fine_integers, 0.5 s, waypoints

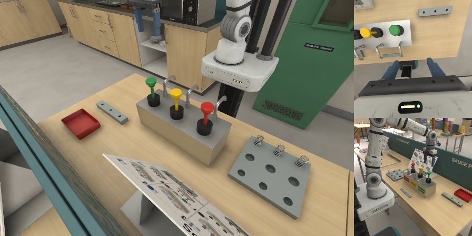R 469 -166 381, -1 0 -100, 0 -100 0, 76. Base. Camera 903 322 556, -55 -46 -70, -63 78 -2
46855,-16581,38126,31378,3,-90,7600,0,0,0

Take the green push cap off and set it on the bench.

53731,-11388,33863,31415,0,-1,7600,-3,0,-1
